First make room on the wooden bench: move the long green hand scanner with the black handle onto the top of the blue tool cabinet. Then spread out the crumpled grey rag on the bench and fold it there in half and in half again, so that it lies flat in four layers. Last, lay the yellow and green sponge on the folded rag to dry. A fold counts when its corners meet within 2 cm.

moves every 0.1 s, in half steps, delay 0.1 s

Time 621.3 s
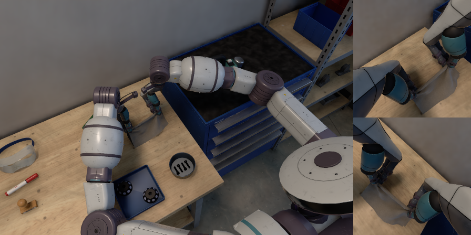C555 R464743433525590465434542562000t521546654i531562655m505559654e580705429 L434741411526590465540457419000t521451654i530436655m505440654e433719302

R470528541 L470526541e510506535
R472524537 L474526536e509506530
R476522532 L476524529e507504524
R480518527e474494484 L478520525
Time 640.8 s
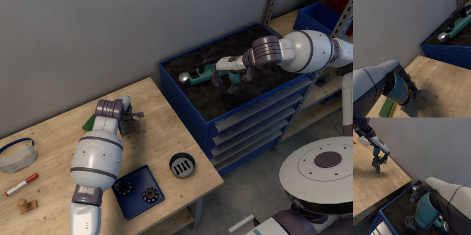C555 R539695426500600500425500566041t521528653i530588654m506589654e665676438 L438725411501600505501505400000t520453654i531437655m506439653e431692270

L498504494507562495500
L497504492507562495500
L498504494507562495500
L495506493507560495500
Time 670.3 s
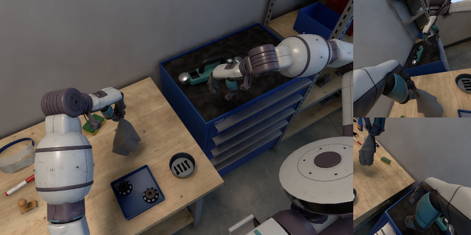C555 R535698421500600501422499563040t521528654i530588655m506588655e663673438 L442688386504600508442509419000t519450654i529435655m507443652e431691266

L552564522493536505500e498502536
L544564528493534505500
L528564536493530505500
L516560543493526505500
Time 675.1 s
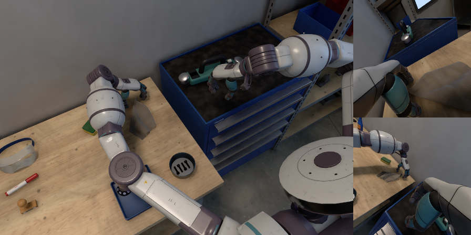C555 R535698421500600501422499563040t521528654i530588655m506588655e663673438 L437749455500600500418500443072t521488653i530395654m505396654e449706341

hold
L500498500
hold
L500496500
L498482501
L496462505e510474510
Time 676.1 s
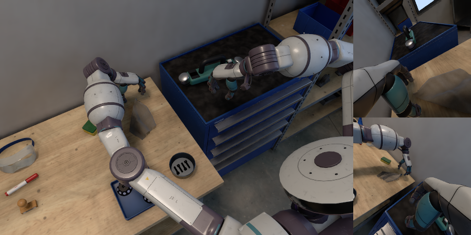C555 R535698421500600501422499563040t521528654i530588655m506588655e663673438 L436737455499600500419499441072t521488653i530395654m505396654e450699340

L499490478502470503500
L503494473502466503500e457488418
L505494469502464503500
L509494467502464503500
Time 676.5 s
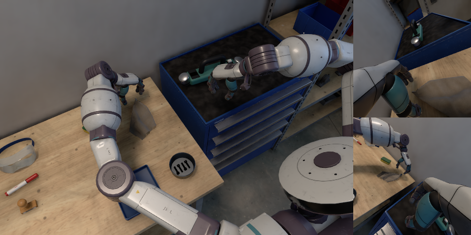C555 R535698421500600501422499563040t521528654i530588655m506588655e663673438 L437735450496600500436497423072t521488653i530395654m505396654e441697324

L507498465502464503500
L507498465502466503500
L507498465502466503500
L509498467502466503500e483480438
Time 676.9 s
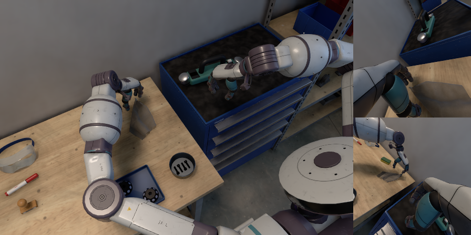C555 R535698421500600501422499563040t521528654i530588655m506588655e663673438 L438735442493600499459496409072t521488653i530395654m505396654e436694309

L509498467502464503500e488478445
L506496467502464503500e490480448
L506498467501466504500e494478453
L507496468501466504500
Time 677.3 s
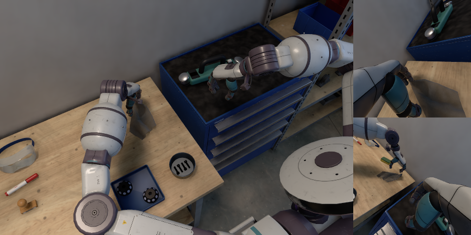C555 R535698421500600501422499563040t521528654i530588655m506588655e663673438 L439735435490599498485497401072t521488653i530395654m505396654e433689298

L507498468501464504500
L507496468501464504500
L506498467501464504500
L507500465501464504500
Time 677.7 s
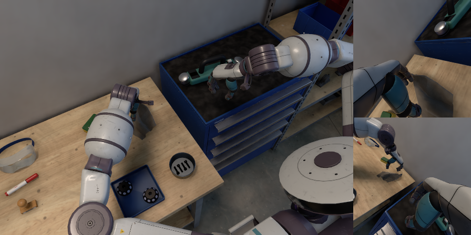C555 R535698421500600501422499563040t521528654i530588655m506588655e663673438 L441734427488599496513497401072t521488653i530395654m505396654e433686291

L507498468501466504500e501484480
L507498468499466506500e501484484
L508496470499466506500e502484489
L506500471499468506500
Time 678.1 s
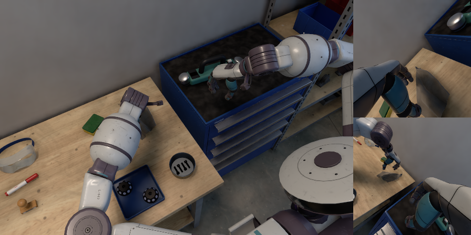C555 R535698421500600501422499563040t521528654i530588655m506588655e663673438 L442734420486599493539499408072t521488653i530395654m505396654e433684287

L504498478500474503500
L503500483498482501500
L501500492498490501500
hold
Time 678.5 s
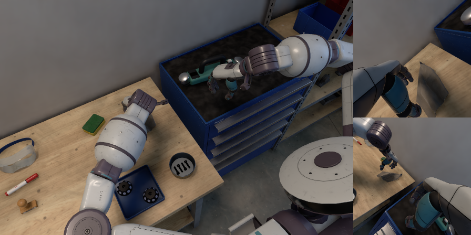C555 R535698421500600501422499563040t521528654i530588655m506588655e663673438 L442734416485599491552500415072t521488653i530395654m505396654e433683287

hold
hold
L499522498501502502500
L498542497504502502500
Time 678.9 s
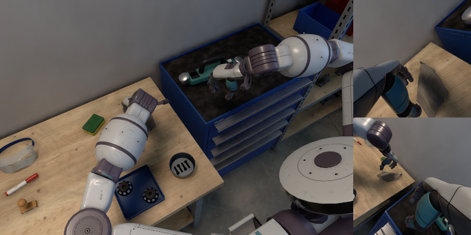C555 R535698421500600501422499563040t521528654i530588655m506588655e663673438 L443735416485598491552500414072t521488653i530395654m505396654e433683287

L497552495504500502500e495518489
L495550496504500502500e497512492
L499542498e497514495
L499532498
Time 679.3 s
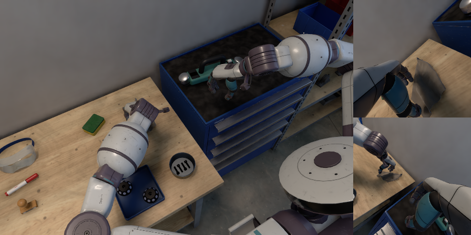C555 R535698421500600501422499563040t521528654i530588655m506588655e663673438 L442746416483598494551503414072t521488653i530395654m505396654e432687285

L500526500
L500526500
L500516500
hold
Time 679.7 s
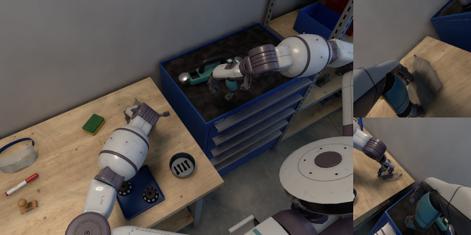C555 R535698421500600501422499563040t521528654i530588655m506588655e663673438 L442750416483598494551503414072t521488653i530395654m505396654e432689285

hold
L499504498
L498506501496500498500
L498508501
L498506501497500500500
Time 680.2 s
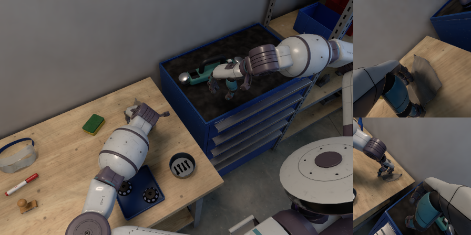C555 R535698421500600501422499563040t521528654i530588655m506588655e663673438 L442750416485598492551501414072t521488653i530396654m505396654e432689286

L498506487497498500500i500500501
L493506466499496498500
L489506446499494498500
L489504436497494500500i500504500
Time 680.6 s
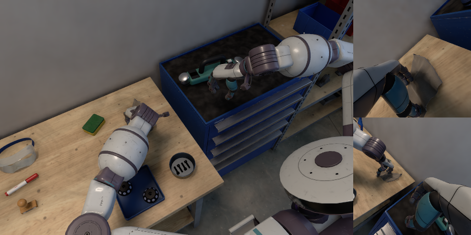C555 R535698421500600501422499563040t521528654i530588655m506588655e664673438 L441750411485599492553501415074t521488653i530393655m505396654e431690280

L491502435497494500500i500505500
L489500436497494500500
L488500438497494500500i500504500
L485500437497492500500
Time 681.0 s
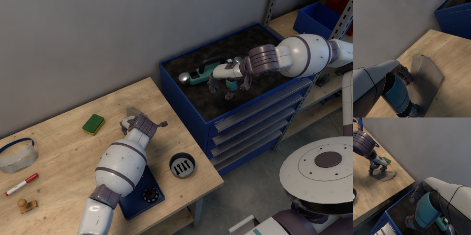C555 R535698421500600501422499563040t521528654i530588655m506588655e663673438 L439750398485598491556501417072t521488653i530396655m505396654e430693267

L479500439499492498500
L472500444499494498500i500501500
L466500448497494500500i500499500
L461498452497494500500i500498500
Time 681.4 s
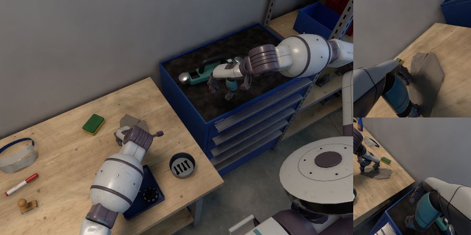C555 R535698421500600501422499563040t521528654i530588655m506588655e663673438 L434750385486599490560501420071t521488653i530398655m505396654e431697255

L456500455500494500500i500497500
L452504456500494500500i500498500
L450506457500494500500
L448506461498494501500
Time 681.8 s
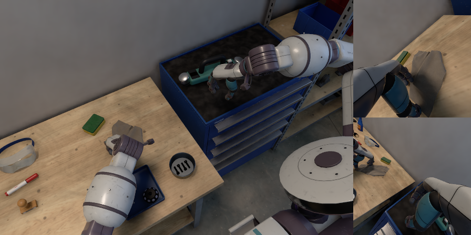C555 R535698421500600501422499563040t521528654i530588655m506588655e663673438 L424750375486599490564501423072t521489653i530396655m505396654e433701244

L447504466498494501500
L445500470497494500500
L444498469499492498500
L444498469500492500500
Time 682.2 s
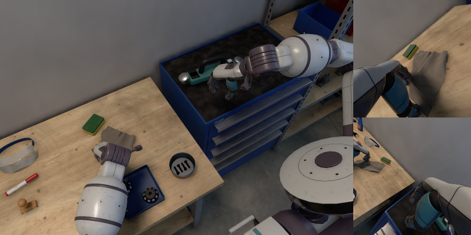C555 R535698421500600501422499563040t521528654i530588655m506588655e663673438 L413750368487598489567500426072t521489653i530396655m505396654e435704238

L445500468498494501500
L444502469498494501500
L448506471500494500500
L453508475
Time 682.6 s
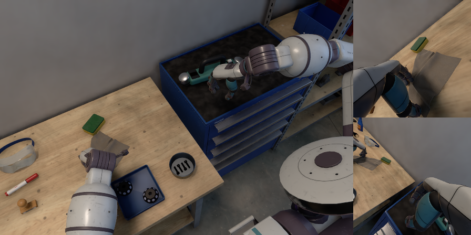C555 R535698421500600501422499563040t521528654i530588655m506588655e663673438 L401750361488598488571500430072t521489653i530396655m505396654e436706233

L467508481500498500500
hold
L496508498498498501500
hold
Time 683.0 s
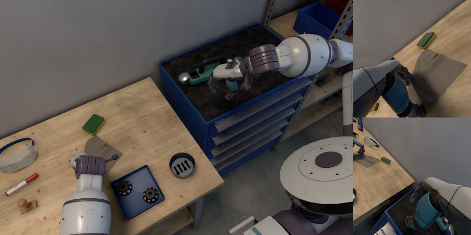C555 R535698421500600501422499563040t521528654i530588655m506588655e663673438 L395750358487599489572501430072t521489653i530396655m505396654e437706232

hold
L500490500t500504500i500496500m500496500
L500478500t500508500i499492500m500493500
L504464509500496497500t500510500i500489500m500490500
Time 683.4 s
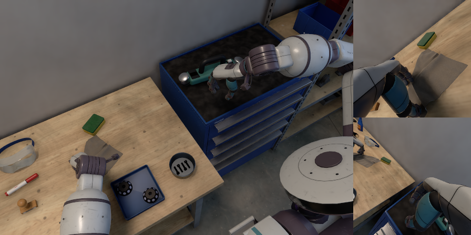C555 R535698421500600501422499563040t521528654i530588655m506588655e663673438 L395749358487598488572501431076t521490653i530394655m505394654e437706232

L512456524504494495500t500511500i500489500m500489500
L522458545507490495500t500507500i500493500
L529468565508488494500i500497500
L536486582508488494500
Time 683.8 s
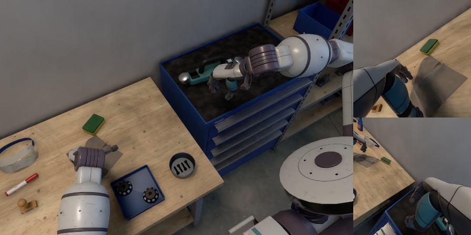C555 R535698421500600501422499563040t521528654i530588655m506588655e663673438 L399740365491599491576501435099t521502653i530382655m505382654e434703240

L539498590510488493500e484476578
L539504590510488493500e485476576
L536502582508488494500
L529502563507490495500
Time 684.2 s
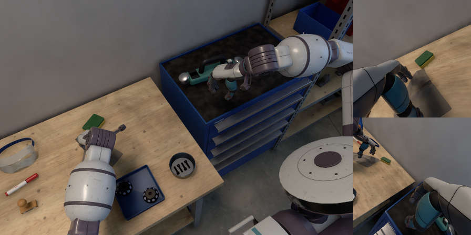C555 R535698421500600501422499563040t521528654i530588655m506588655e663673438 L407740384497600497582501443100t521502653i530382655m505382654e431698257

L520502542506494498500
L509502520
L505500507502500499500
hold
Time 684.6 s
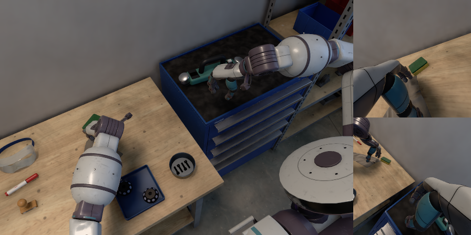C555 R535698421500600501422499563040t521528654i530588655m506588655e663673438 L411740392499600500584501446100t521502653i530382655m505382654e430698262

L500500500
hold
hold
L499500498
L499500498
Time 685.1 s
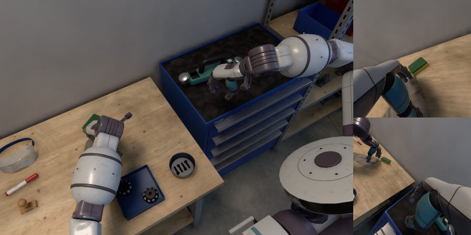C555 R535698421500600501422499563040t521528654i530588655m506588655e663673438 L411740392499600500584501446100t521502653i530382655m505382654e430698262

L499500498
hold
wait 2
L498520501
L498536501
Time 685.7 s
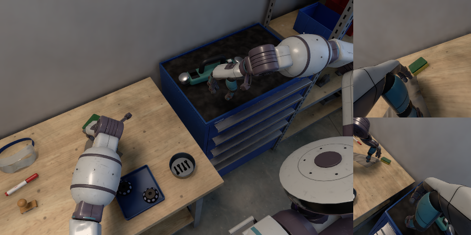C555 R535698421500600501422499563040t521528654i530588655m506588655e663673438 L411740392499600500584501446100t521502653i530382655m505382654e430698261

L498540501
L498532501
L500528500
L502524499e499502498
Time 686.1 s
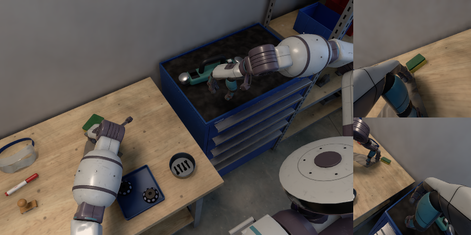C555 R535698421500600501422499563040t521528654i530588655m506588655e663673438 L410748392499600500584501446100t521502653i530382655m505382654e430701261

L500514500e500496500
hold
Lm501500500
hold
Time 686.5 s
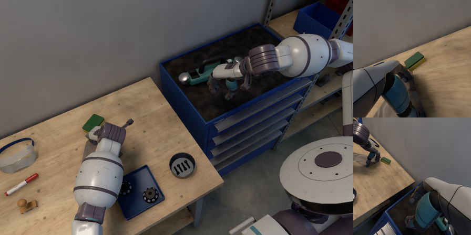C555 R535698421500600501422499563040t521528654i530588655m506588655e663673438 L410751392499600500584501446100t521503653i530382655m506382654e430700261

L500504500t500502500i500498500m501498500
L500506500t500506500i500495500m500493500
L503508500t501510498m500489500
L519508509500496500500t501510498i500495500m500489500
L536508516500494500500i500496500m500491500
L544508525499492498500t501504499
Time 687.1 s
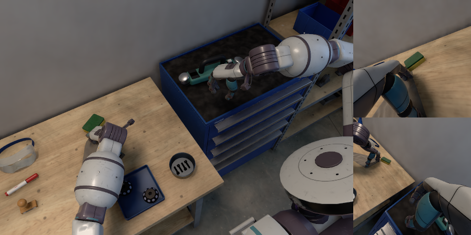C555 R535698420500600501422499563040t521528654i530588655m506588655e663673438 L413751393498600501585502448119t521512652i530375655m506371654e430700263

L547508528499488498500t501502499m501498500
L547510535499482498500t501501499m501501501
L544510542499478498500t502500499m501502501
L543508548499474498500t502498500i500501500m500504501
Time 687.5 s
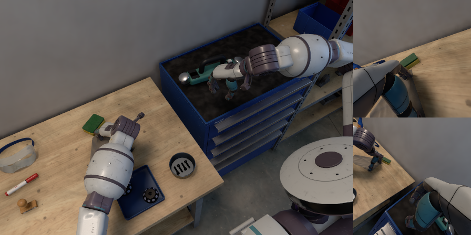C555 R535698420500600501422499563040t521528654i530588655m506588655e663673438 L422751399498600501590502457119t521513651i530373654m506367654e430699275

L543510548499472498500t502496501m500505501
L542510549499472498500t502495502m500506501
L540510550498470497500t502494502m501506501
L538510551499466498500m501506501
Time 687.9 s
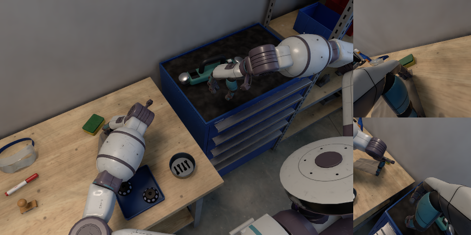C555 R535698420500600501422499563040t521528654i530588655m506588655e663673438 L431751409498600501597502477117t521510652i530374654m505369654e431698293

L538510554497464500500m501507501
L538512554497464500500
L536510555499464498500m501506501
L535510553500464500500
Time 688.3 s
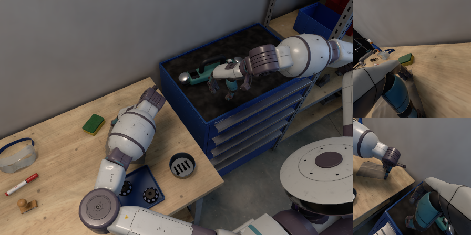C555 R535698420500600501422499563040t521528654i530588655m506588655e663673438 L439751420499600500600501504112t522506653i530374654m506372654e436698313

L534512555500464500500
L533512557499468498500
L531512559499470498500m500504501
L531510559500470500500
